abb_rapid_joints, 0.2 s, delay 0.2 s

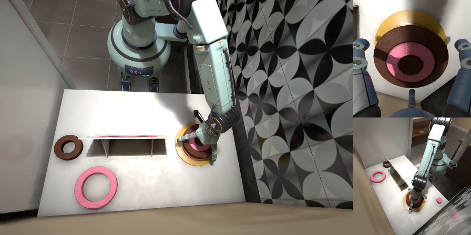R joints -30 38 92 -6 44 -56, 456 273 57, 0 0 -100, 0 100 0, 142, tips 0 -95 138, 82 48 138, -83 47 138. Torso joints 269. Base. Camera 663 33 792, -39 17 -91, 5 98 17
MoveAbsJ [-29.9,37.5,92.0,-6.2,43.6,-55.9], vmax, fine, tool0;
g_MoveTo 142.1;
Set_thumb [0.0,-95.4,138.3];
Set_index [82.1,48.0,138.4];
Set_middle [-82.5,47.1,138.5];
Set_torso [269.2];
Set_base [0.0,0.0,0.0];

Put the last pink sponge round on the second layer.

MoveAbsJ [-30.0,35.3,91.9,-6.0,45.9,-56.1], vmax, fine, tool0;
Set_thumb [0.0,-95.3,138.3];
Set_index [81.9,48.1,138.5];
Set_middle [-82.3,47.0,138.1];
